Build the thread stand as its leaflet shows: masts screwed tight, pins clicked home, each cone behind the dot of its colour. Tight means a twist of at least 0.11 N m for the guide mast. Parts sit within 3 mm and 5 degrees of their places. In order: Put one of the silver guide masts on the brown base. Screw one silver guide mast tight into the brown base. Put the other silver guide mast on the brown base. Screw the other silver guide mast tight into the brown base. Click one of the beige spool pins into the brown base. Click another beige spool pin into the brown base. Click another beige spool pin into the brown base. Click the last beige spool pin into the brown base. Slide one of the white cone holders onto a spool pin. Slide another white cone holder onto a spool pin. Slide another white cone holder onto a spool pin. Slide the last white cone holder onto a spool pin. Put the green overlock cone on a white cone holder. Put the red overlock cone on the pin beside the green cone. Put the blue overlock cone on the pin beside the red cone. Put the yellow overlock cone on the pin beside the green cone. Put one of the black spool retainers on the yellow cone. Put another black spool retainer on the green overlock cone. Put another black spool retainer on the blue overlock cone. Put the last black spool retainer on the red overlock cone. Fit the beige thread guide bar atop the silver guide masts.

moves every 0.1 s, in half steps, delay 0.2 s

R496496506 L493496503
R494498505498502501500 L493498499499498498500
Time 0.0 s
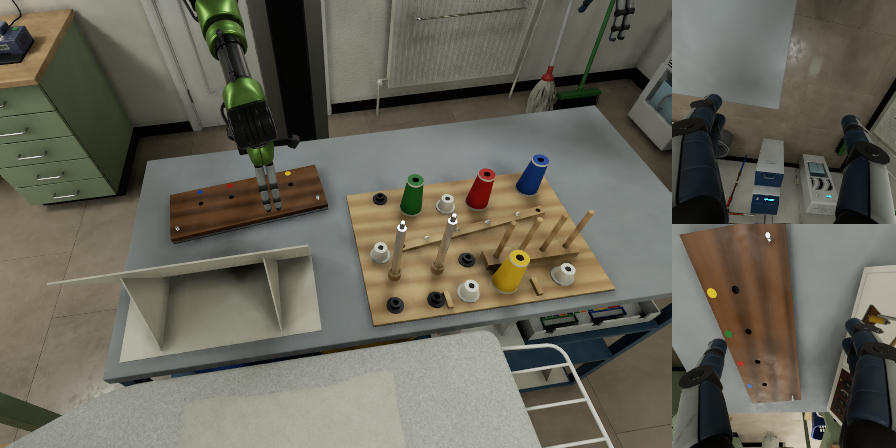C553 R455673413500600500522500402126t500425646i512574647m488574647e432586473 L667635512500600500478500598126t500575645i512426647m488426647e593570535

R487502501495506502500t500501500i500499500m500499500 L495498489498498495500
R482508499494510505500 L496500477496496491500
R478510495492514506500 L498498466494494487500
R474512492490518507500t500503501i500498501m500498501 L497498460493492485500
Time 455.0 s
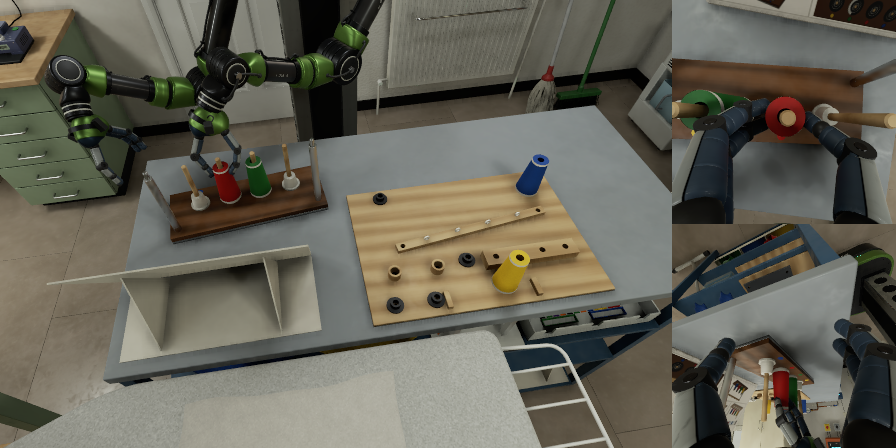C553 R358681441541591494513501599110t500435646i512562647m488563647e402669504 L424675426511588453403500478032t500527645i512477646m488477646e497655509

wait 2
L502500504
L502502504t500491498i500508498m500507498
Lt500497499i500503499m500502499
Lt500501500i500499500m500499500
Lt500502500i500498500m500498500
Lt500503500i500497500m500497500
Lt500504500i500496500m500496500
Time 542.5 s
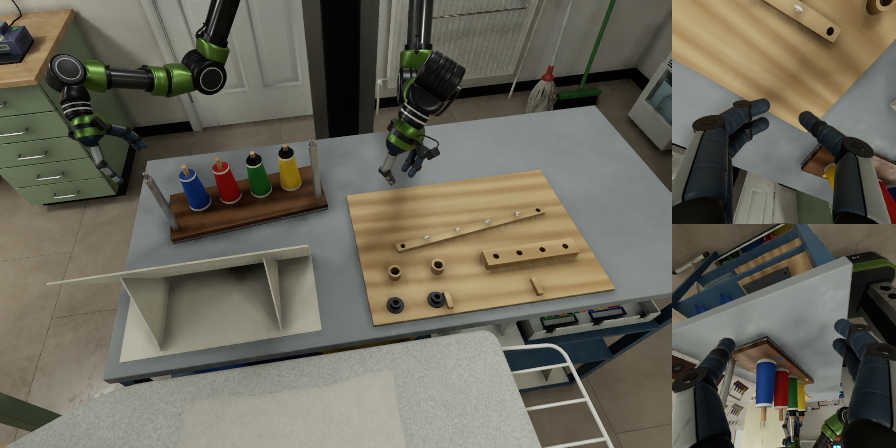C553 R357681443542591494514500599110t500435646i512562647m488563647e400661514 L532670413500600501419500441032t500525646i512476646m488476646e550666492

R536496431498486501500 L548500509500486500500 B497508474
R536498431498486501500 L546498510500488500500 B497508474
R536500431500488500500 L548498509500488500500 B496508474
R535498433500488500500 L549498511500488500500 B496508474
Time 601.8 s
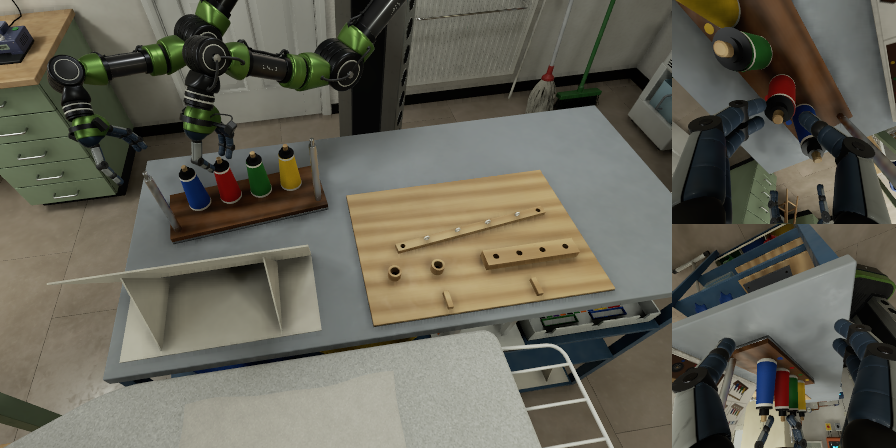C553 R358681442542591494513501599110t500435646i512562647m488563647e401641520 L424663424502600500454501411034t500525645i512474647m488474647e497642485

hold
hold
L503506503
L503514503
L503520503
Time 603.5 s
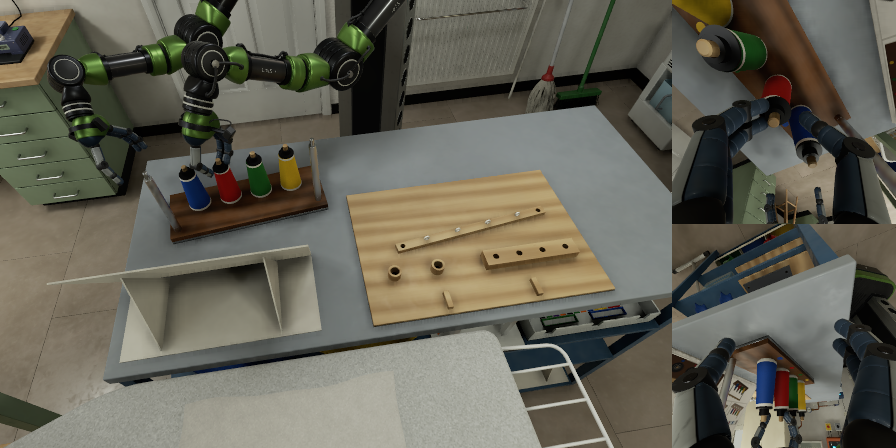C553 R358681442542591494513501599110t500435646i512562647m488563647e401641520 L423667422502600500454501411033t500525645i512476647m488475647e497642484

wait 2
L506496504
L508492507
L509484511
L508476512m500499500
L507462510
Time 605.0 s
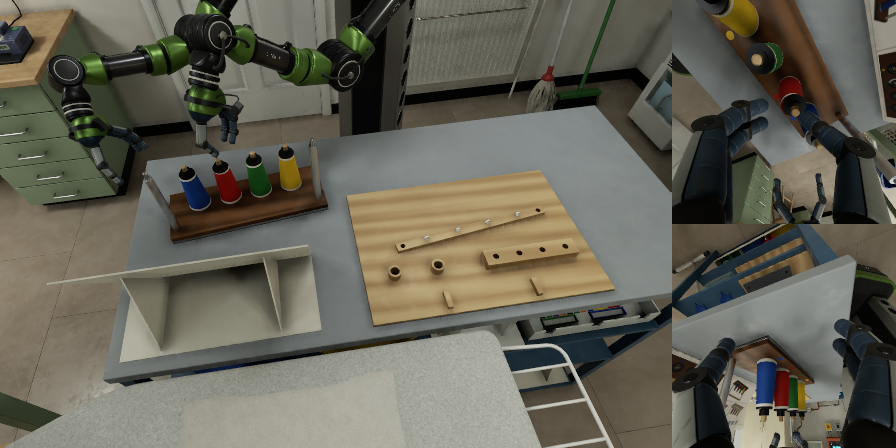C553 R358681442542591494513501599110t500435646i512562647m488563647e401641520 L431655429500600500459500409035t500527645i512474647m488475647e499645487

L553496529502494499500
L534498517501496497500
hold
hold
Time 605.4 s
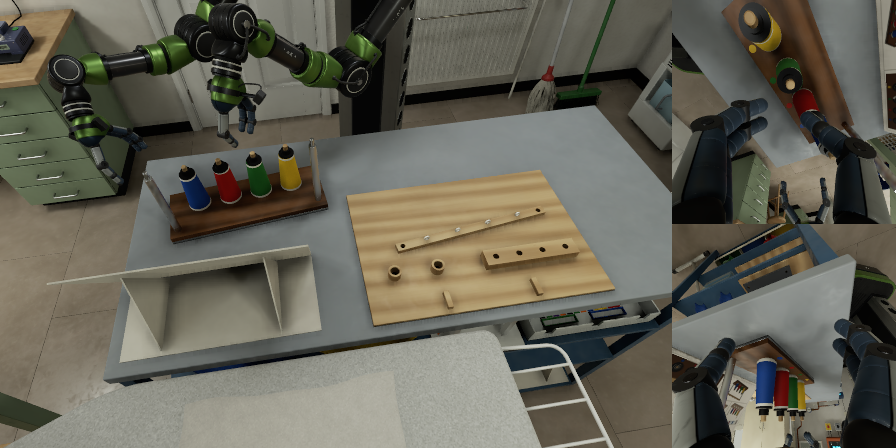C553 R358681442542591494513501599110t500435646i512562647m488563647e401641520 L440654434499600500463500407036t500527645i512474647m488474647e503651489

L503498503
hold
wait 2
L514500502
L526504504
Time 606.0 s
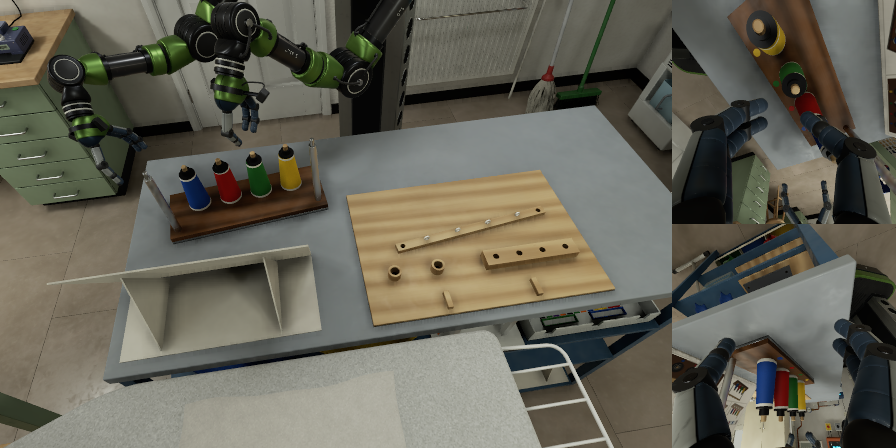C553 R358681442542591494513501599110t500435646i512562647m488563647e401641520 L441654435500600500464500407036t500527645i512474647m488474647e504651490

L542508505
L552512507
L559518508
L557526509
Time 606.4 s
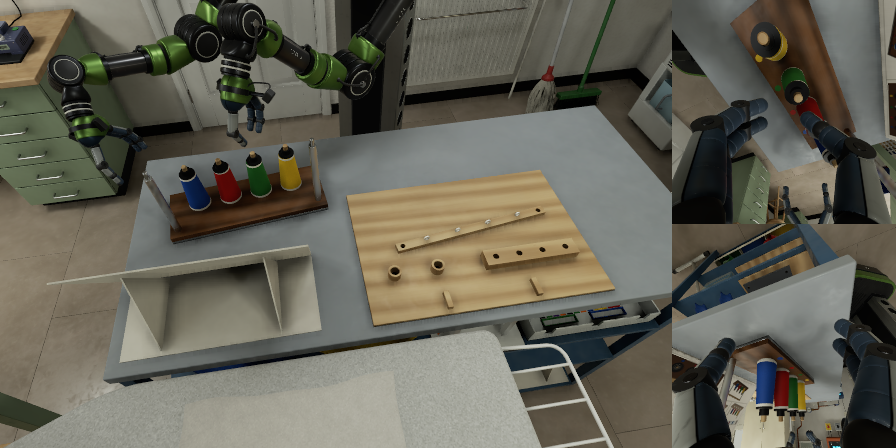C553 R358681442542591494513501599110t500435646i512562647m488563647e401641520 L446655436500600500464500407036t500527645i512474647m488474647e507654490

L543536507
L524544504
L508544503
L501538502
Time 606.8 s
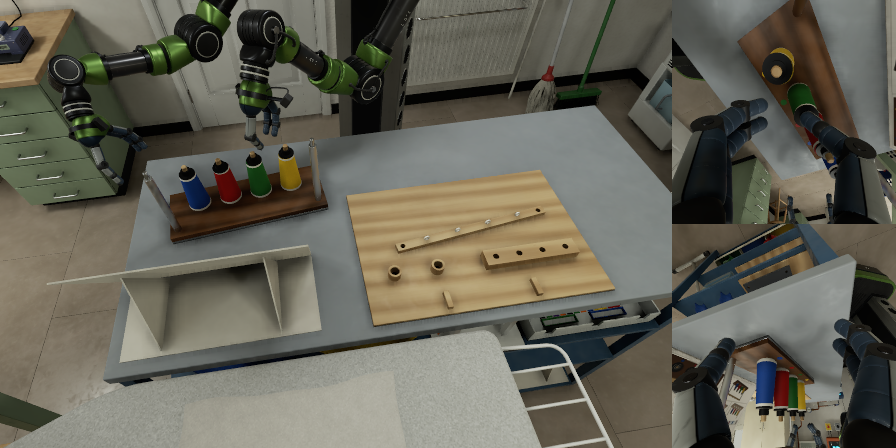C553 R358681442542591494513501599110t500435646i512562647m488563647e401641520 L453661437500600500464500407036t500527645i512474647m488474647e513660493

L496524502
L496512500
L494502501
L493498499
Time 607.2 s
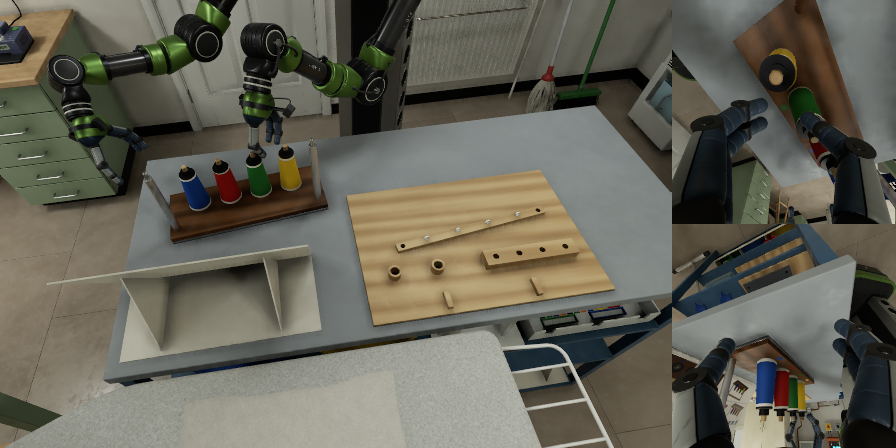C553 R358681442542591494513501599110t500435646i512562647m488563647e401641520 L452666437501600500464501407036t500527645i512474647m488474647e515661494

L494498501
L496498500
hold
hold
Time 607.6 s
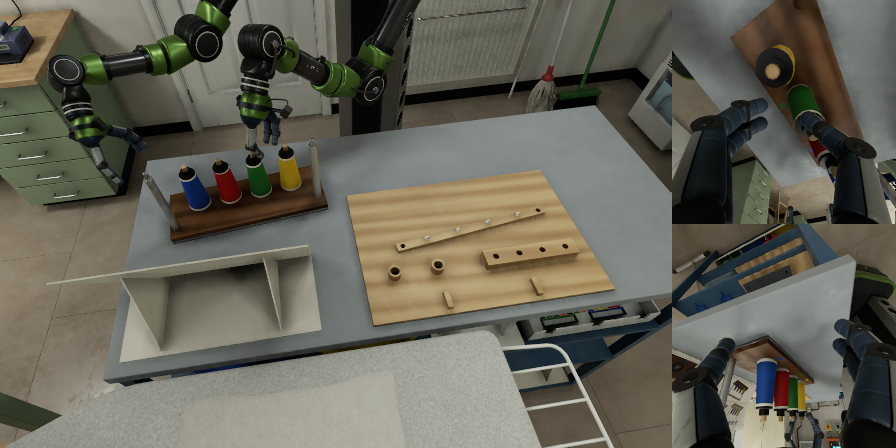C553 R358681442542591494513501599110t500435646i512562647m488563647e401641520 L451666436500600500464500407036t500527645i512474647m488474647e514661494

hold
L509490500
L513482500
L518466501
L522458499
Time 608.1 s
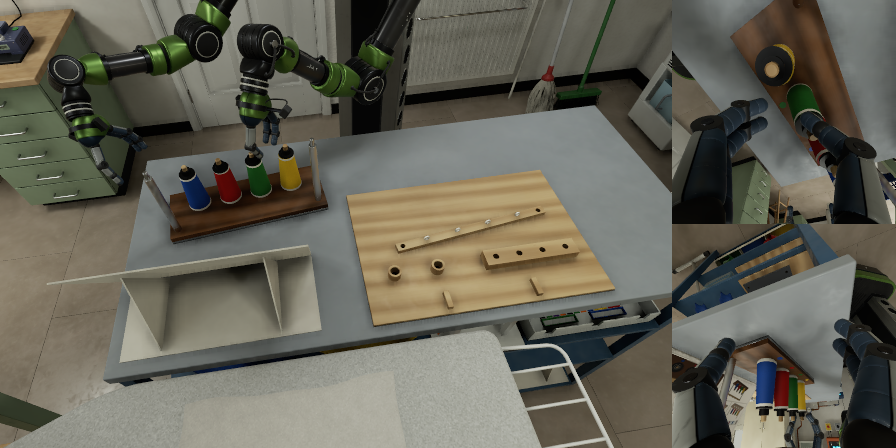C553 R358681442542591494513501599110t500435646i512562647m488563647e401641520 L452665436500600500464500407036t500527645i512474647m488474647e514661494

L533458496
L545468493
L554484488
L556502488
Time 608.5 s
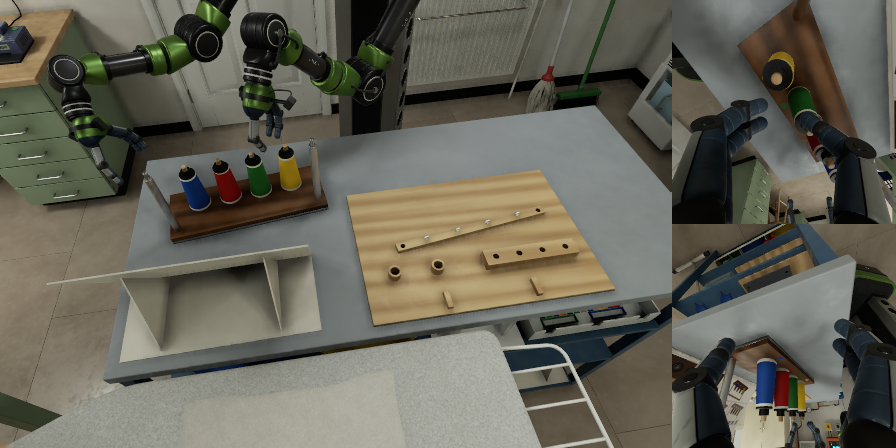C553 R358681442542591494513501599110t500435646i512562647m488563647e401641520 L456659436500600500464500407036t500527645i512474647m488474647e514660492

L542522492
L524538495
L509542500
L503538503
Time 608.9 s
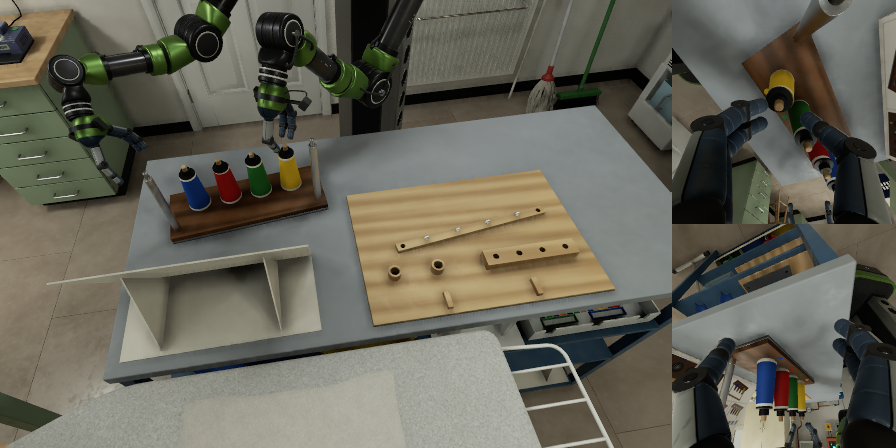C553 R358681441542591494513501599110t500435646i512562647m488563647e401641520 L463661434500600500464500407036t500527645i512474647m488474647e518663492

L500522500
L497510499
L496502495
L496498495
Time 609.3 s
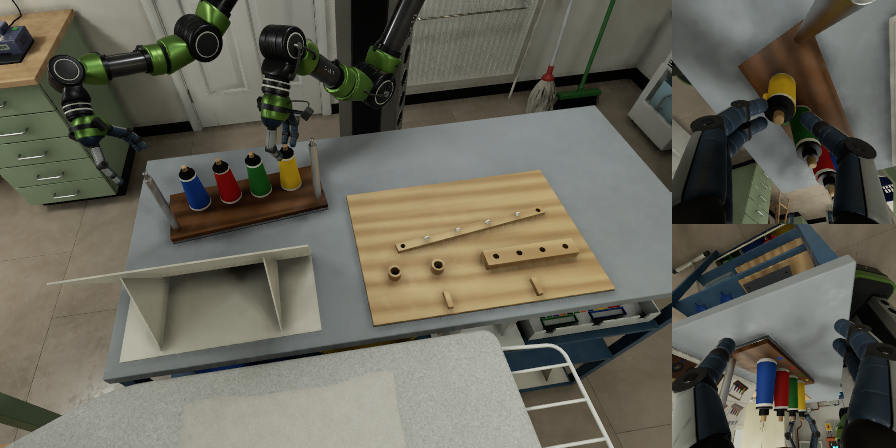C553 R358681442542591494513501599110t500435646i512562647m488563647e401641520 L463666434500600500464501407036t500527645i512474647m488474647e520664494

L496498495
L497498497
hold
hold
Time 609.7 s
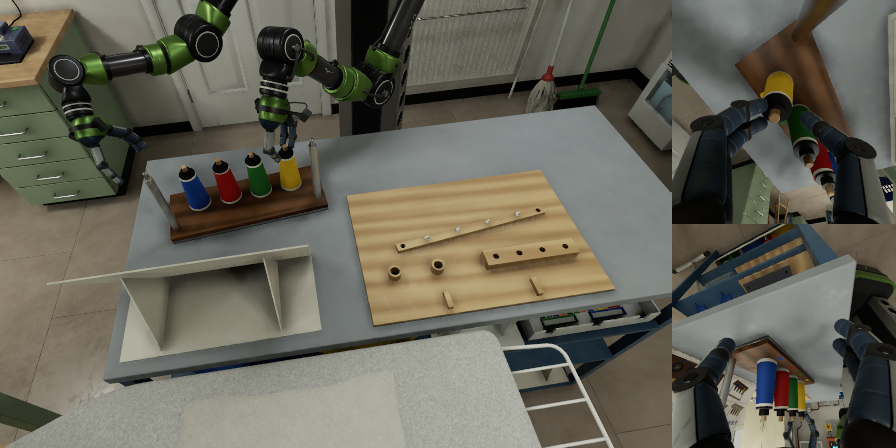C553 R358681442542591494513501599110t500435646i512562647m488563647e401641520 L462666433500600500464500407036t500527645i512474647m488474647e519664493

hold
L503498501
L503496503
L506494504
L510488507
L512480508
L512470508
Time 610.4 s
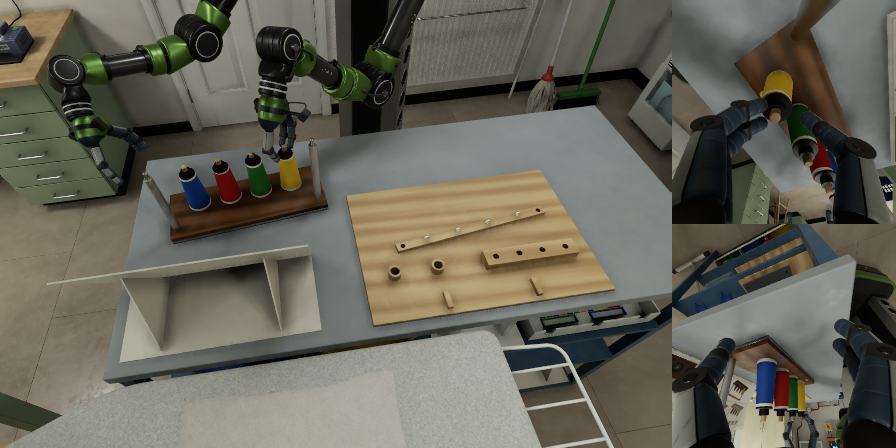C553 R358681442542591494513501599110t500435646i512562647m488563647e401641520 L462666433500600500464500407036t500527645i512474647m488474647e519664493

L510462507
L508464507
L506474504
hold
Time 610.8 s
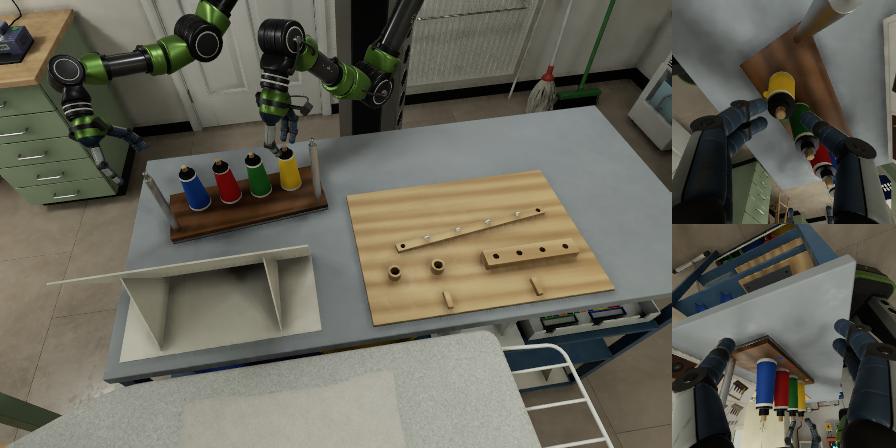C553 R358681442542591494513501599110t500435646i512562647m488563647e401641520 L463661434500600500464500407036t500527645i512474647m488474647e518662492

hold
hold
L514498511500496500500m500499500
L526496519500490500500t500501500i500499500
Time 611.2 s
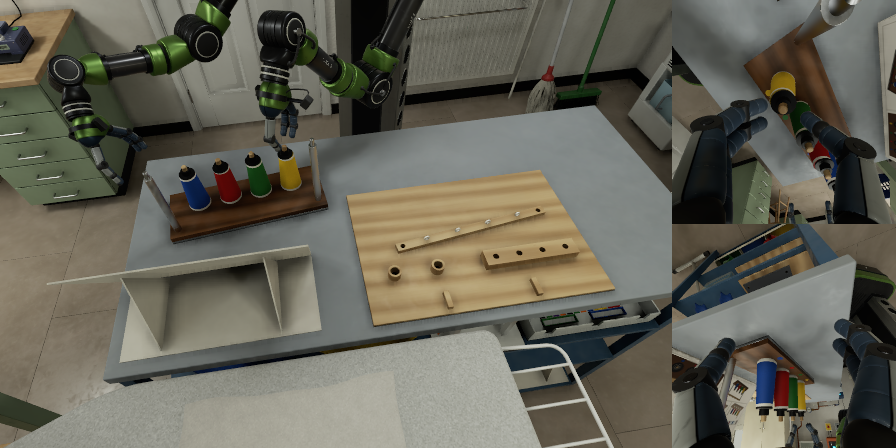C553 R358681442542591494513501599110t500435646i512562647m488563647e401641520 L463659434500600500464500407036t500527645i512474647m488474647e518662492

L544496528500484500500
L555498530500482500500t500501500m500499500
L569502530500478500500t500501500
L581506529500476500500t500501500i500499500m500499500
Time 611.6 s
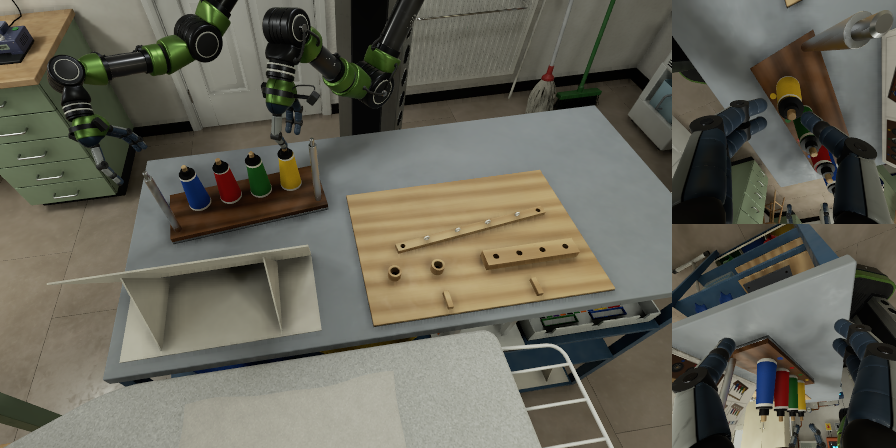C553 R358681442542591494513501599110t500435646i512562647m488563647e401641520 L469658438500600500470500404037t500528645i512473647m488473647e520664494

L597510528500472500500
L608516525500472500500t500501500m500499500
L615522516500472500500
L619526501502474499500
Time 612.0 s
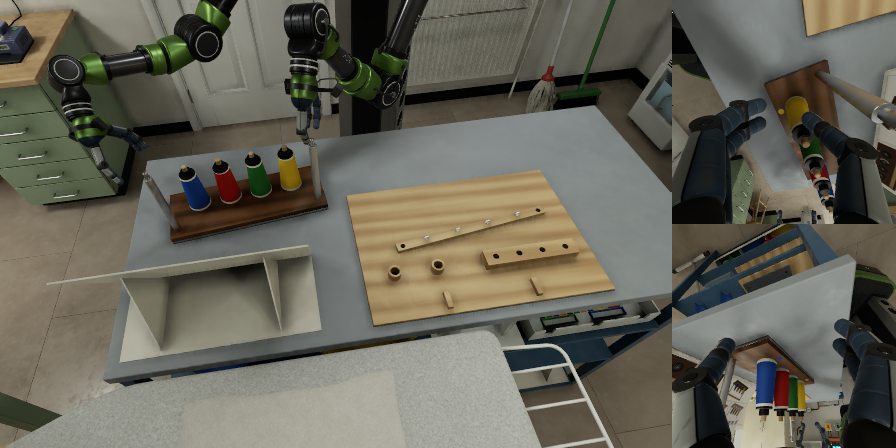C553 R358681442542591494513501599110t500435646i512562647m488563647e401641520 L483660443500600500485500401039t500529645i512472647m488473647e528669499

L617528477502476499500
L615530458502478499500t500501500i500499500m500499500
L613532444499480498500
L611534440499482498500
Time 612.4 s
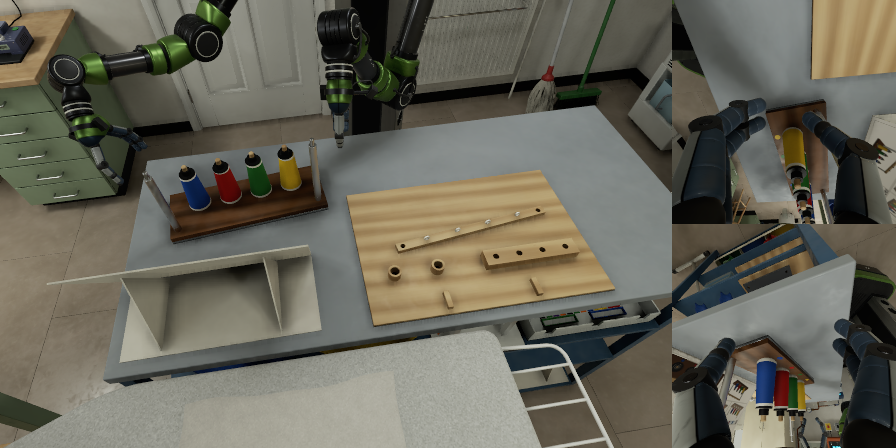C553 R358681442542591494513501599110t500435646i512562647m488563647e401641520 L502665440499600501499501400040t500529645i512472647m488472647e539673502

L611534440499482498500
L610534443500482500500
L609536439500482500500
L606538434500484500500
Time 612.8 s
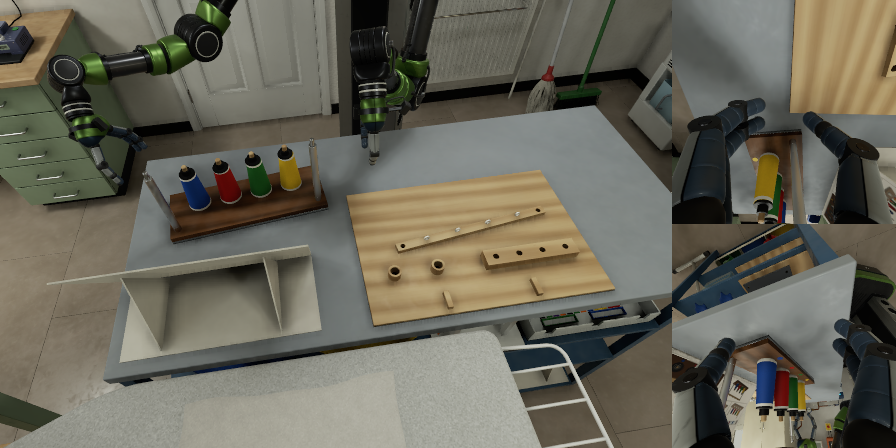C553 R358681442542591494513501599110t500435646i512562647m488563647e401641520 L522671429499600501511501401041t500530645i512472647m488471647e546675503

L604538428499486498500
L602534425499488498500
L601532423500490500500
L599530424500490500500
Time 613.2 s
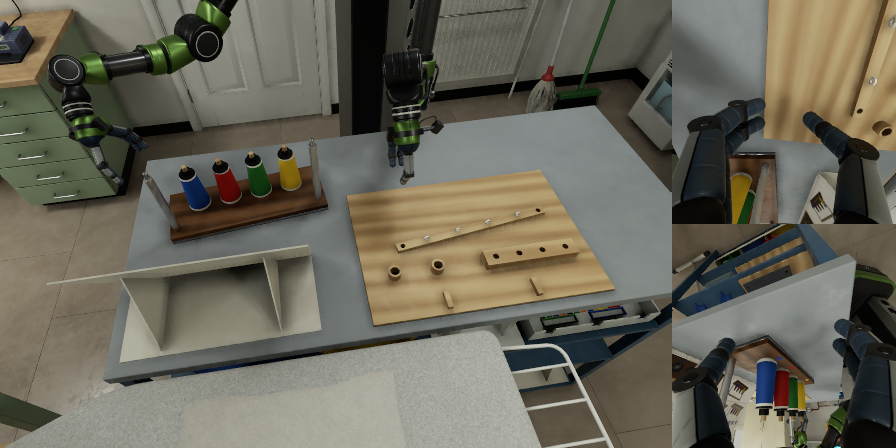C553 R358681441542591494513501599110t500435646i512562647m488563647e401641520 L540677417500600502519502402041t500530645i512472647m488471647e552675500

L599532422500490500500
L596532426500490500500
L588534433500492500500
L579536442500494500500
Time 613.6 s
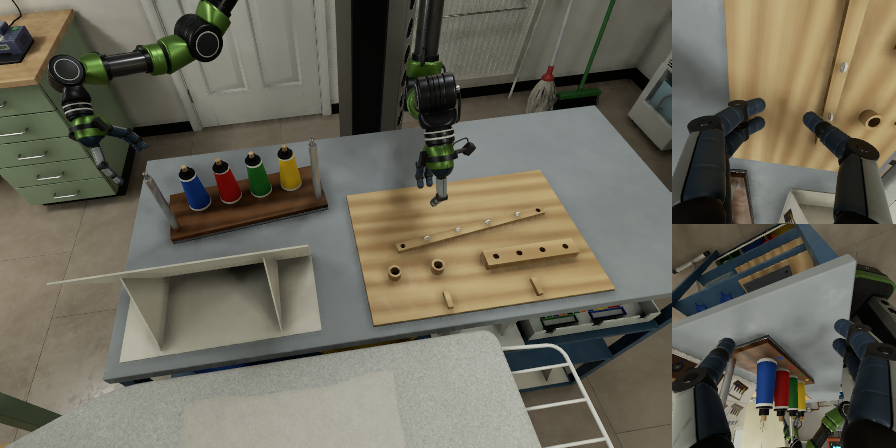C553 R358681441541591494513501599110t500435646i512562647m488563647e401641520 L554682406499600503524503403041t500530645i512472647m488471647e556673494

L568534451
L558534463499496498500
L546530470
L538526478
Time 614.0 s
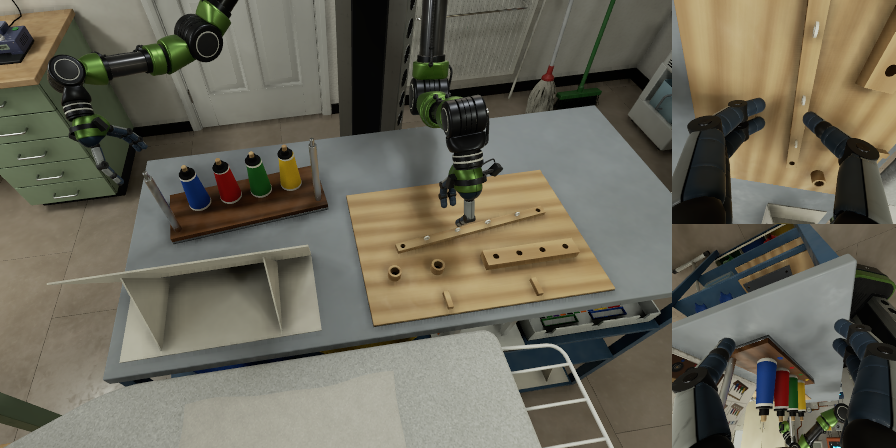C553 R358681441541591494513501599110t500435646i512562647m488563647e401641520 L566688397499600503527504404041t500530645i512472647m488471647e560671489

L525518487
hold
hold
hold
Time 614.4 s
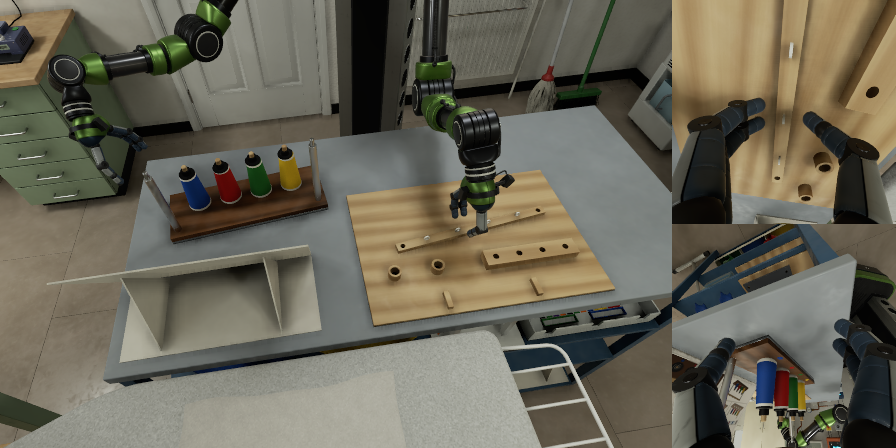C553 R358681441541591494513501599110t500435646i512562647m488563647e401641520 L571692394499600503528503404041t500530645i512472647m488471647e561671488

hold
hold
hold
L499498503
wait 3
L501506502t500499500i500501500m500501500
L502514504t500496499i500504499m500504499
L502524504t500497500i500503500m500503500
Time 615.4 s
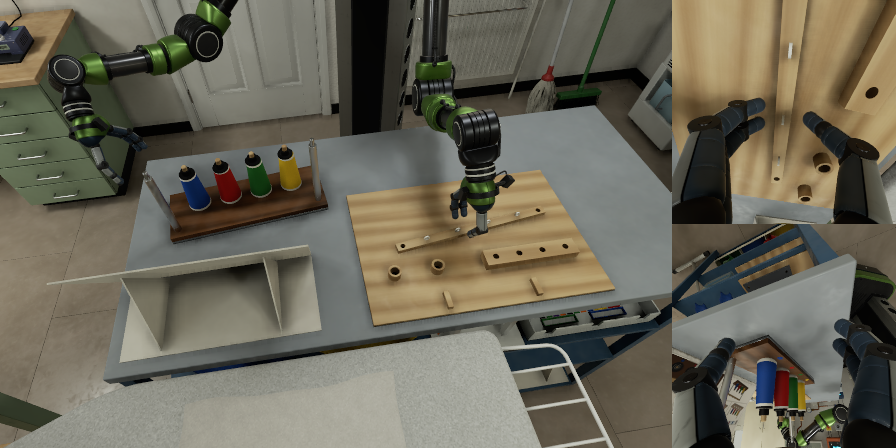C553 R358681441541591494513501599110t500435646i512562647m488563647e401641520 L570692394500600503528503404041t500530645i512472647m488471647e561671488

L502528505t500498500i500502500m500502500
L502526504t500495499i500504499m500504499
L502518504t500499500i500501500m500501500
L501512502t500496499i500503499m500504499
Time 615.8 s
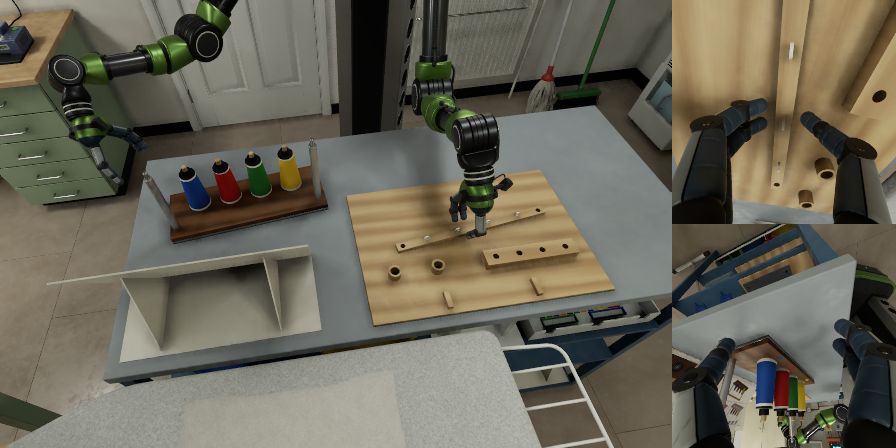C553 R358681441541591494513501599110t500435646i512562647m488563647e401641520 L571696395500600503528503404035t500527645i512474647m488474647e561672490

L501508502t500500501i500500501m500501500
Lt500497500i500503500m500503500
Lt500501501i500499501m500499501
Li500499500
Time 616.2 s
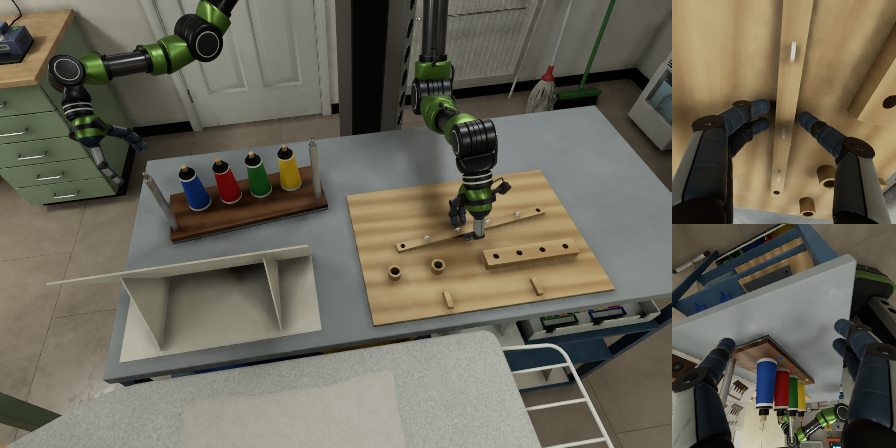C553 R358681441541591494513501599110t500435646i512562647m488563647e401641520 L571698395500600503528503404030t500524645i512477647m488477646e561672491

hold
Lm500499500
hold
L501500502i500501500m500501500
L503502501m500501500
L503504501t500491500i500508500m500509500
Lt500497499i500501499m500502499
Lt500492497i500505498m500506498
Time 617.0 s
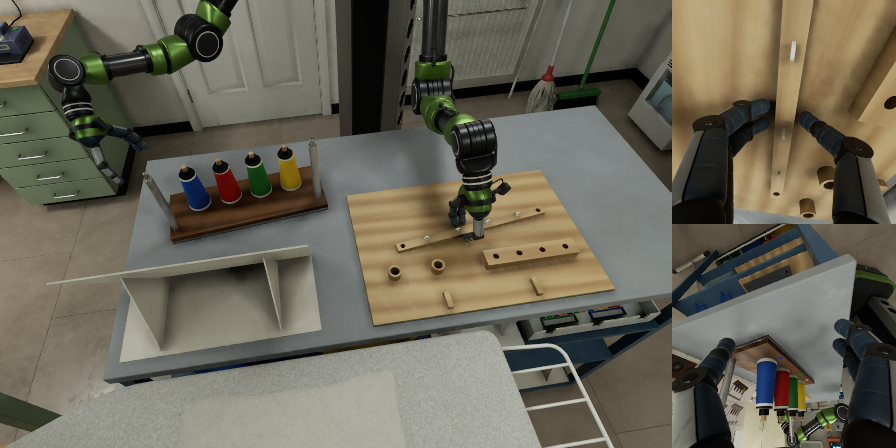C553 R358681441541591494513501599110t500435646i512562647m488563647e401641520 L571699395500600503528503404030t500524646i512477647m488477647e561672491

Lt500486495i500510497m500510497
Lt500484494i500513496m500513496
Li500511497
hold
